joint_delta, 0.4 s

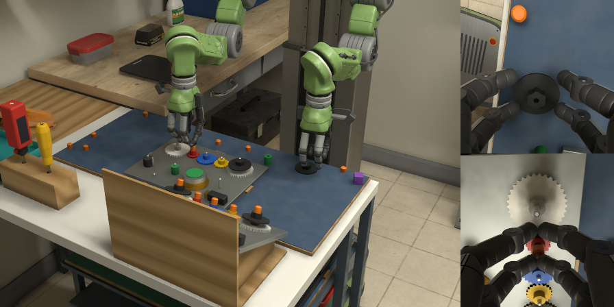R joints -20 12 24 77 119 149 -48, 512 -38 69, 0 0 -100, -99 -12 0, 0, tips 19 -7 146, 18 9 146, -18 7 147, -18 -7 147. L joints 11 -35 53 93 123 144 -50, 363 254 48, 0 0 -100, 95 31 0, 36, tips 18 26 146, 18 -26 146, -18 -26 146, -18 26 146. Torso joints 786. Base. Camera 1470 883 793, -67 -54 -50, -63 78 -1

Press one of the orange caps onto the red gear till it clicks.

R499501496501504495504500t500512495i500483492m500481491r500520491 L500500500500500500500499t500500500i500500500m500500500r500500500 B500500500
